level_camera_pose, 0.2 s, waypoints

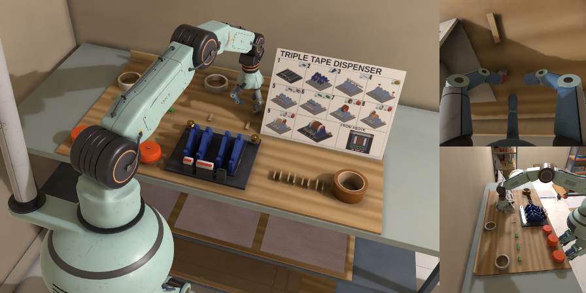R 147 989 1267, 8 100 -2, -52 6 85, 40, tips 0 -28 132, 24 14 133, -24 14 133. Base. Camera 1035, 2 69 72, 100 -3 0
R537747567508600498448506585040t500500500i500500500m500500500 B500500500

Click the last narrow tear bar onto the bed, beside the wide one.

R537748567508600498447506585038t500502500i498499499m502499499
